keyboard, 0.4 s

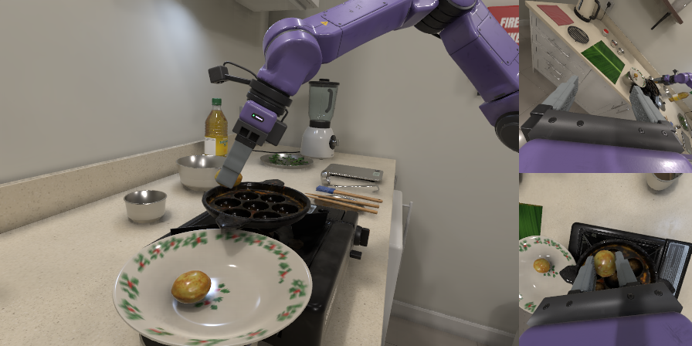R -43 137 482, -42 91 1, 5 1 100, 37. L 419 -43 -177, -89 41 19, 0 -42 91, 94. Camera 319, 1 26 96, 100 -5 0

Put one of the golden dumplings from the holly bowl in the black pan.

R> a1 f25 w6 x1
